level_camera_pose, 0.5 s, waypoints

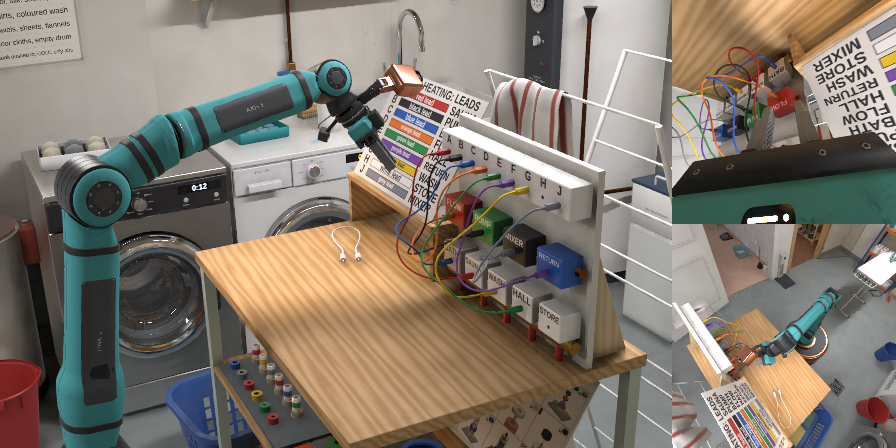R 92 624 1932, 58 82 -3, 4 0 100, 29. Camera 932, -2 37 93, 100 4 0
R523656733558582497504500600029

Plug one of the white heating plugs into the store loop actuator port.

R505685752548579462561500579029
